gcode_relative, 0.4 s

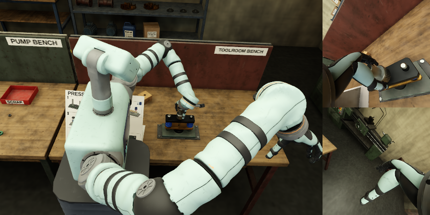R 507 -241 616, 0 0 -100, 100 0 0, 81, tips 13 -10 103, 18 89 104, 3 90 105. L 322 386 156, 0 0 -100, 33 -94 0, 54, tips 13 -6 105, 18 -72 106, 3 -72 105. Base. Camera 176 -603 1083, 3 74 -67, 100 0 4

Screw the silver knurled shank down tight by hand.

T1 G91 G1 X0.4 Y-0.1 Z-0.2
T2 G91 G1 X-1.4 Y0.0 Z-0.8 A0.0 B0.0 C29.5 S53.9
